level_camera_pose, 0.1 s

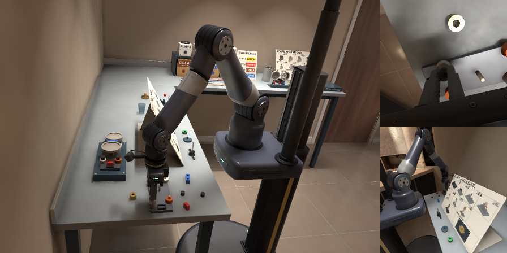R -59 628 763, 0 100 0, -20 0 98, 15. Base. Camera 676, 5 43 90, 99 -11 0
R485657441500600500480500598015 B500500500

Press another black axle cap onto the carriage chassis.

R485658441500600500480500598000
